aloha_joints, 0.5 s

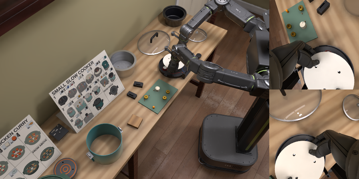R joints 104 44 -118 100 91 -65 157, 544 -179 70, 23 60 -77, -10 -77 -63, 8, tips 13 27 104, 18 50 106, 4 46 105, -11 47 102, -23 48 92. L joints 100 4 -117 72 102 -66 146, 566 -58 72, 1 -61 -80, -18 -78 59, 8, tips 13 -28 104, 17 -51 105, 3 -46 105, -11 -49 102, -23 -47 92. Torso joints 731. Base. Camera 565 1148 1399, 12 -59 -80, -98 -19 0
[1.751, 0.070, -2.034, 1.254, 1.785, -1.144, 2.556, 0.10, 0.013, -0.028, 0.104, 0.017, -0.051, 0.105, 0.003, -0.046, 0.105, -0.011, -0.049, 0.102, -0.023, -0.047, 0.092, 1.810, 0.763, -2.066, 1.739, 1.589, -1.139, 2.740, 0.10, 0.013, 0.027, 0.104, 0.018, 0.050, 0.106, 0.004, 0.046, 0.105, -0.011, 0.047, 0.102, -0.023, 0.048, 0.092, 0.731, 0.000, 0.000, 0.000]

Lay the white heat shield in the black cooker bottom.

[1.727, 0.058, -2.049, 1.243, 1.764, -1.128, 2.566, 0.00, 0.012, -0.039, 0.101, 0.017, -0.043, 0.102, 0.004, -0.039, 0.102, -0.011, -0.047, 0.102, -0.022, -0.044, 0.092, 1.793, 0.747, -2.088, 1.730, 1.569, -1.110, 2.754, 0.00, 0.012, 0.039, 0.101, 0.017, 0.040, 0.102, 0.004, 0.044, 0.105, -0.010, 0.044, 0.100, -0.022, 0.046, 0.091, 0.730, 0.000, 0.000, 0.000]
